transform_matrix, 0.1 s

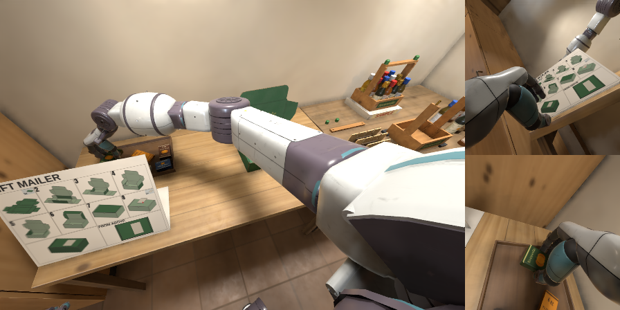R 903 121 858, 0 1 -100, 69 72 1, 49, tips 21 23 153, 30 92 155, 6 93 155. L 387 319 848, 84 -18 -50, -49 11 -86, 44, tips 21 -26 153, 30 -90 155, 6 -90 155. Base. Head -35 49. Camera 175 -44 1449, 53 -37 -76, -57 -82 0
right matrix: -0.724 0.689 0.002 0.903 0.689 0.724 0.007 0.121 0.003 0.006 -1.000 0.858; gripper: 0.049; thumb: 0.021 0.023 0.153; index: 0.030 0.092 0.155; middle: 0.006 0.093 0.155
left matrix: -0.210 -0.492 0.845 0.387 -0.978 0.107 -0.181 0.319 -0.002 -0.864 -0.504 0.848; gripper: 0.044; thumb: 0.021 -0.026 0.153; index: 0.030 -0.090 0.155; middle: 0.006 -0.090 0.155
base: 0.000 0.000 0.000
head: -0.610 0.862

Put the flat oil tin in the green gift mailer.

right matrix: -0.706 0.708 0.002 0.886 0.708 0.706 0.007 0.085 0.003 0.006 -1.000 0.866; gripper: 0.034; thumb: 0.023 0.052 0.147; index: 0.030 0.073 0.151; middle: 0.006 0.082 0.152
left matrix: -0.210 -0.492 0.845 0.387 -0.978 0.107 -0.181 0.319 -0.002 -0.864 -0.503 0.848
